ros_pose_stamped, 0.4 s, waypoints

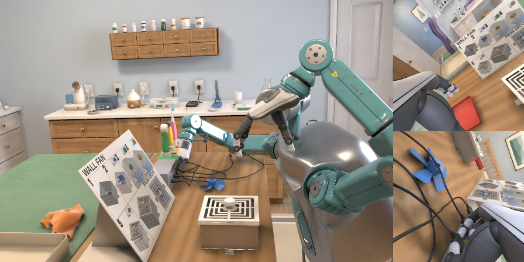R 591 -300 29, 34 -3 -94, 11 99 1, 6, tips 20 32 107, 18 60 108, 6 45 63. L 376 377 324, 0 0 -100, -100 0 0, 96, tips 15 12 123, 21 -106 124, 4 -106 125. Base. Camera 544 1182 580, -2 -97 -25, -100 4 -5
right_pose: {position: {x: 0.5914, y: -0.2999, z: 0.0294}, orientation: {x: 0.054, y: 0.983, z: -0.005, w: 0.174}}
right_gripper: {position: 0.0058}
right_thumb: {thumb_x: 0.0196, thumb_y: 0.0319, thumb_z: 0.1067}
right_index: {index_x: 0.0181, index_y: 0.0599, index_z: 0.1079}
right_middle: {middle_x: 0.0063, middle_y: 0.0453, middle_z: 0.0627}
left_pose: {position: {x: 0.3756, y: 0.3770, z: 0.3245}, orientation: {x: -0.707, y: 0.708, z: -0.003, w: 0.000}}
left_gripper: {position: 0.0960}
left_thumb: {thumb_x: 0.0151, thumb_y: 0.0120, thumb_z: 0.1231}
left_index: {index_x: 0.0212, index_y: -0.1056, index_z: 0.1242}
left_middle: {middle_x: 0.0041, middle_y: -0.1062, middle_z: 0.1253}
base: {forward: 0.0000, left: 0.0000, turn_left: 0.000}

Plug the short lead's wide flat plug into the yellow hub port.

right_pose: {position: {x: 0.5882, y: -0.2997, z: 0.0295}, orientation: {x: 0.055, y: 0.984, z: -0.006, w: 0.172}}
right_gripper: {position: 0.0000}
right_thumb: {thumb_x: 0.0178, thumb_y: 0.0479, thumb_z: 0.0978}
right_index: {index_x: 0.0218, index_y: 0.0434, index_z: 0.0970}
right_middle: {middle_x: 0.0064, middle_y: 0.0453, middle_z: 0.0628}
left_pose: {position: {x: 0.3756, y: 0.3767, z: 0.3247}, orientation: {x: -0.707, y: 0.708, z: -0.002, w: 0.000}}
base: {forward: -0.0002, left: 0.0000, turn_left: 0.000}
